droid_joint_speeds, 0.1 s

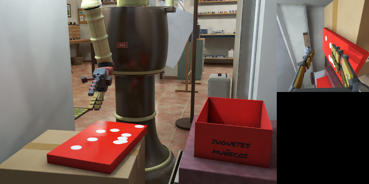R joints 13 61 70 67 -23 -87 -96, 539 -4 692, 92 19 -33, -33 -5 -94, 55. Torso joints 328. Camera 1444 449 943, -93 -28 -22, -28 96 -1

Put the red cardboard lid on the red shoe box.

[0.65, 0.63, 0.00, -0.54, -1.01, -0.29, -0.35, 0.58, 0.008]
